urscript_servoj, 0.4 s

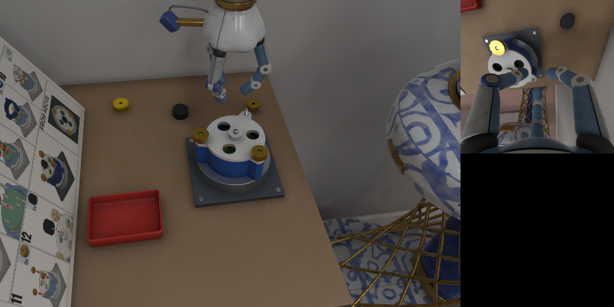R joints -18 35 -42 113 33 45 84, 466 -109 132, 0 1 -100, -60 -80 -1, 35, tips 0 -26 146, 22 13 147, -22 13 146. Torso joints 571. Base. Camera 568 404 565, -14 -64 -75, -99 16 5
servoj([-0.3219, 0.6045, -0.7339, 1.9781, 0.5818, 0.7801, 1.4615])
rq_move(192)
set_thumb([0.000, -0.026, 0.146])
set_index([0.022, 0.013, 0.147])
set_middle([-0.022, 0.013, 0.146])
set_torso([0.571])
set_base([0.000, 0.000, 0.0000])

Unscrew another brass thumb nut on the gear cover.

servoj([-0.5513, 0.7818, -0.9177, 1.8535, 0.7905, 0.9163, 2.3562])
rq_move(191)
set_thumb([0.000, -0.025, 0.146])
set_index([0.022, 0.013, 0.146])
set_middle([-0.021, 0.013, 0.146])
set_base([0.000, 0.000, 0.0001])
